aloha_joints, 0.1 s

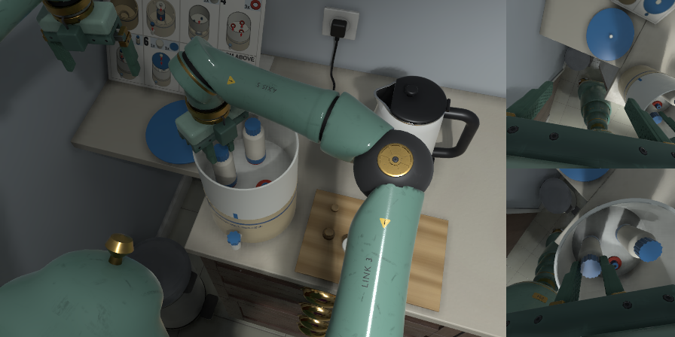R joints 117 13 -97 84 -105 109 167, 475 -24 245, 0 0 -100, 74 -67 0, 29. L joints 123 22 -97 58 160 -135 88, 560 189 353, 0 0 -100, 0 -100 0, 110. Torso joints 357. Camera 60 -184 919, 49 12 -86, 14 -99 -6
[2.150, 0.392, -1.685, 1.021, 2.795, -2.360, 1.536, 1.00, 2.039, 0.228, -1.698, 1.467, -1.827, 1.910, 2.908, 0.26, 0.357]

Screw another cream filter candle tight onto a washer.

[2.150, 0.392, -1.685, 1.021, 2.795, -2.360, 1.536, 1.00, 2.038, 0.228, -1.697, 1.468, -1.827, 1.910, 2.914, 0.00, 0.357]
